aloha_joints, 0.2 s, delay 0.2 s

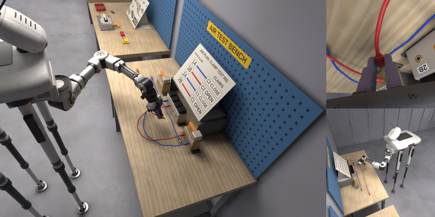R joints -45 97 86 114 -88 -63 -20, 742 -183 949, 30 -39 -87, 79 61 0, 14. Torso joints 611. Base. Camera 298 -894 1880, 38 59 -72, 89 -44 11
[-0.789, 1.688, 1.507, 1.998, -1.540, -1.092, -0.341, 0.13, 0.611, 0.000, 0.000, 0.000]

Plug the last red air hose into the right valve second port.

[-0.754, 1.737, 1.530, 2.033, -1.405, -1.143, -0.738, 0.00, 0.611, 0.000, 0.000, 0.000]
